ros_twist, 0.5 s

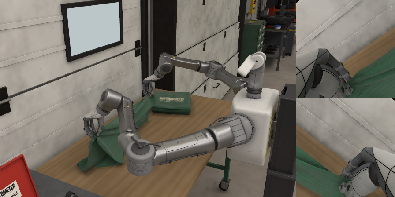R 724 -253 998, 0 0 -100, 100 3 0, 3, tips 17 43 133, 25 62 135, 7 62 136, -11 56 131. L 707 320 999, -1 0 -100, -100 -4 1, 5, tips 17 -41 134, 25 -61 136, 6 -62 135, -11 -58 132. Base. Camera -131 1348 1697, 44 -82 -37, -88 -47 -1

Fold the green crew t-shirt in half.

right_twist: {linear: {x: 0.056, y: -0.001, z: 0.047}, angular: {x: 0.00, y: 0.00, z: 0.00}}
right_gripper: {position: 0.000}
right_thumb: {thumb_x: 0.000, thumb_y: 0.000, thumb_z: 0.000}
right_index: {index_x: 0.000, index_y: 0.000, index_z: 0.000}
right_middle: {middle_x: 0.000, middle_y: 0.000, middle_z: 0.000}
right_ring: {ring_x: 0.000, ring_y: 0.000, ring_z: 0.000}
left_twist: {linear: {x: 0.057, y: 0.002, z: 0.045}, angular: {x: 0.00, y: 0.00, z: 0.00}}
left_gripper: {position: 0.000}
left_thumb: {thumb_x: 0.002, thumb_y: -0.002, thumb_z: -0.001}
left_index: {index_x: 0.000, index_y: 0.000, index_z: 0.000}
left_middle: {middle_x: 0.001, middle_y: 0.002, middle_z: -0.001}
left_ring: {ring_x: 0.000, ring_y: 0.002, ring_z: 0.002}
cmd_vel: {linear: {x: 0.000, y: 0.000}, angular: {z: 0.000}}
